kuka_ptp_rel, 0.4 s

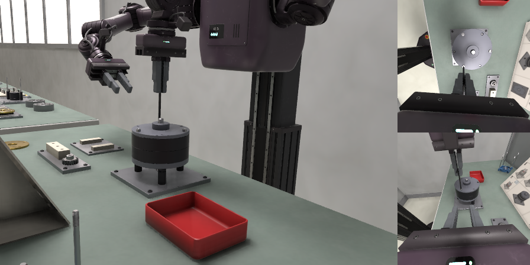R joints 79 83 -97 122 -33 37 49, 385 -137 192, 0 88 -47, 100 0 0, 28. L joints 119 20 -107 118 -71 20 91, 374 26 209, 2 -1 -100, 99 -12 2, 5. Torso joints 779. Base. Camera 855 725 293, -64 -74 -22, -76 65 4

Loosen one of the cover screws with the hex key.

R: PTP_REL {A1 -0.12, A2 -0.08, A3 -0.11, A4 -0.11, A5 0.10, A6 -0.04, A7 -0.15}
L: PTP_REL {A1 2.99, A2 -0.66, A3 -3.40, A4 0.13, A5 4.06, A6 1.95, A7 -38.88}
L: GRIP(0.0)
SET_torso({t1 1.2})
